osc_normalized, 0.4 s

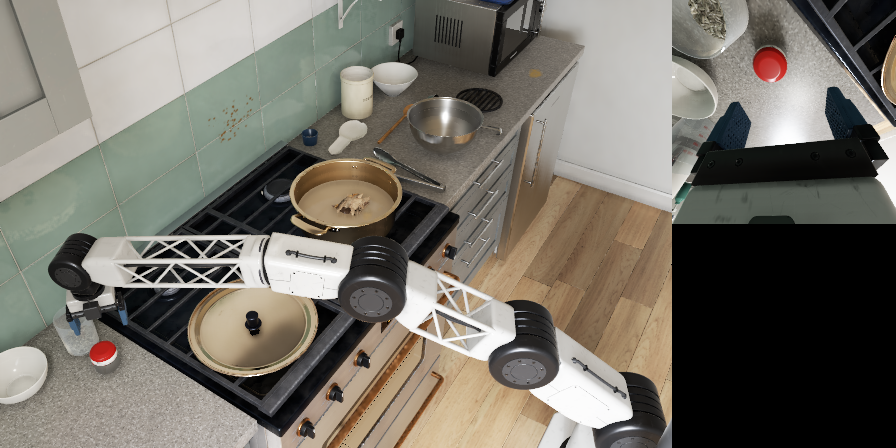R 1091 526 166, 1 0 -100, -63 -78 -1, 94. Camera 65 1016 1285, 44 -62 -65, -82 -57 -2

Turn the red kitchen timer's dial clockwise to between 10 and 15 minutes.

[-0.036, -0.016, 0.042, -0.007, 0.006, 0.000, -1.00]
